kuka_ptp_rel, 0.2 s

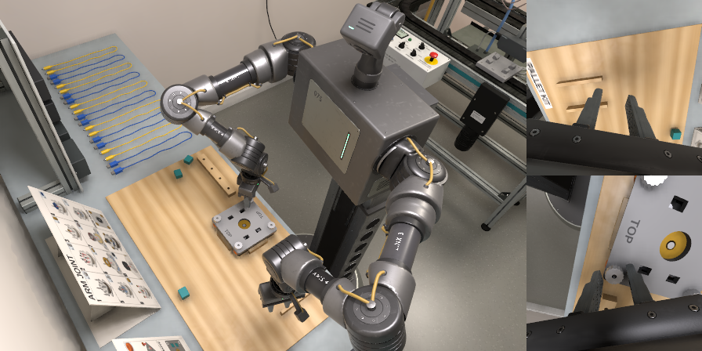R joints 84 4 -128 133 -64 -30 -96, 280 -127 69, 0 0 -100, 78 63 0, 36. L joints 97 39 -118 126 -68 -9 -109, 408 262 156, 0 0 -100, 97 -24 0, 35. Torso joints 872. Base. Camera 715 571 1250, -35 -51 -79, -87 49 7

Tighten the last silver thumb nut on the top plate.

R: PTP_REL {A1 0.23, A2 -0.06, A3 -0.07, A4 0.16, A5 0.18, A6 -0.02, A7 -22.90}
L: PTP_REL {A1 0.09, A2 0.03, A3 0.03, A4 0.06, A5 -0.04, A6 0.07, A7 0.04}
